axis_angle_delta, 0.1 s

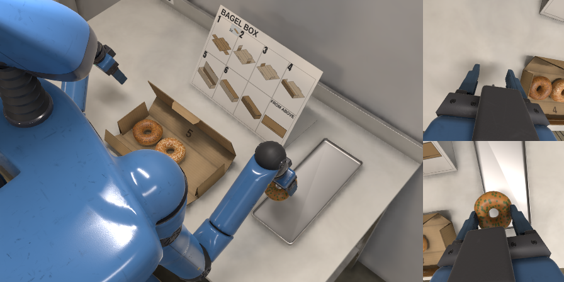R 525 -224 117, 34 -1 -94, -1 -100 0, 72. L 493 438 108, 38 -7 -92, -3 -100 6, 60. Base. Camera -171 -586 1356, 44 39 -81, 67 -74 0

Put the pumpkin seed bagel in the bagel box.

right position: -2.2 2.1 0.0; rotation: 0.53 0.83 0.17 0.2; gripper: 7.0
left position: 0.0 0.0 0.0
base: 0.0 0.0 0.0
